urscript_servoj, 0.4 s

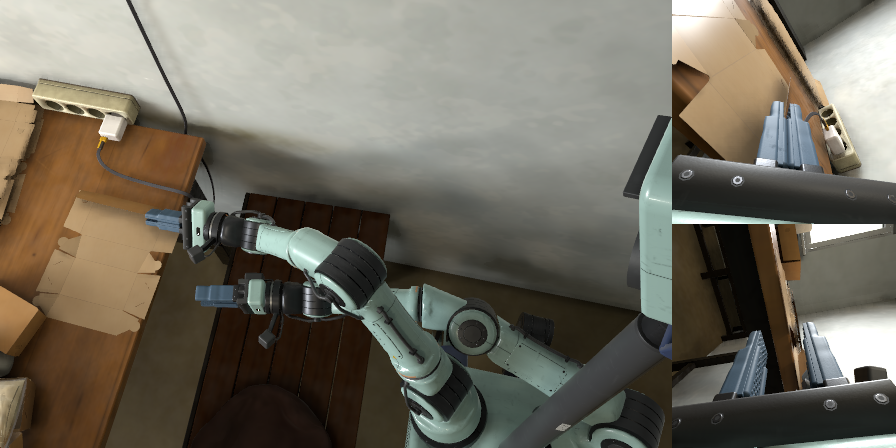R joints -67 93 40 37 94 11 -65, 7 645 -1, -19 98 0, 0 0 100, 38. L joints 62 11 1 103 -143 49 25, 138 786 25, 0 100 -7, 69 5 73, 4. Torso joints 35. Camera -197 318 1103, 34 9 -93, 21 -98 -2
servoj([-1.1731, 1.6303, 0.6896, 0.6537, 1.6400, 0.1929, -1.1325]) # right
rq_move(152) # right
servoj([1.0773, 0.1980, 0.0155, 1.7961, -2.4977, 0.8504, 0.4447]) # left
rq_move(243) # left
set_torso([0.035])

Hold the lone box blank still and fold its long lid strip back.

servoj([-1.1386, 1.6178, 0.7290, 0.7132, 1.7466, 0.1842, -1.2851]) # right
servoj([1.0820, 0.1962, 0.0133, 1.7884, -2.5025, 0.8302, 0.4462]) # left
rq_move(205) # left
